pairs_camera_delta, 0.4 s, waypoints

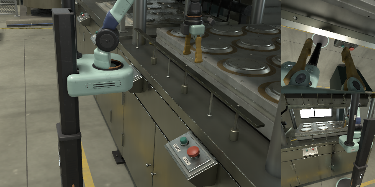R 195 -144 1288, 3 91 42, 30 40 -87, 87. Camera 1537, 3 -92 -40

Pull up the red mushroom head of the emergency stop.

position x=-15 y=+75 z=-97 rotation rx=+2.5 ry=+3.4 rz=-7.7 grip=-17
